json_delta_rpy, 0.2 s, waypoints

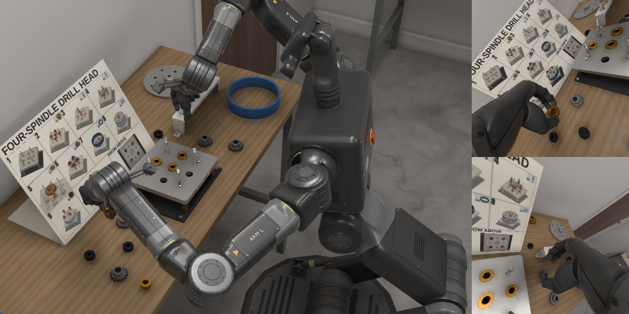R 438 -46 172, 0 0 -100, 59 -81 0, 35, tips 15 21 124, 23 72 125, 6 72 125, -10 40 66, -21 39 59. L 534 288 113, 1 0 -100, -70 71 -1, 20, tips 15 -28 124, 24 -62 126, 6 -63 125, -10 -43 56, -22 -42 51. Camera -45 1357 1391, 17 -71 -68, -97 -23 0

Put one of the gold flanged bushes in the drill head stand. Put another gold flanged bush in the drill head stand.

{"right": {"position": {"x": 2.9, "y": -31.7, "z": 3.1}, "rotation": {"roll": 0.0, "pitch": 0.1, "yaw": 5.4}, "grip": 0.36, "thumb": {"thumb_x": 0.3, "thumb_y": 0.2, "thumb_z": 0.0}, "index": {"index_x": 0.0, "index_y": 0.1, "index_z": 0.0}, "middle": {"middle_x": 0.4, "middle_y": -0.1, "middle_z": 0.0}, "ring": {"ring_x": 0.0, "ring_y": 0.0, "ring_z": -0.1}, "little": {"little_x": 0.2, "little_y": 0.0, "little_z": 0.0}}, "left": {"position": {"x": -21.9, "y": -27.3, "z": 30.3}, "rotation": {"roll": 0.1, "pitch": 0.3, "yaw": -1.7}, "grip": 0.05, "thumb": {"thumb_x": 1.1, "thumb_y": -16.6, "thumb_z": -4.0}, "index": {"index_x": -1.4, "index_y": 9.1, "index_z": -2.8}, "middle": {"middle_x": -0.2, "middle_y": 6.8, "middle_z": -2.8}, "ring": {"ring_x": -0.3, "ring_y": 0.6, "ring_z": 0.1}, "little": {"little_x": 0.6, "little_y": 0.9, "little_z": 0.8}}}
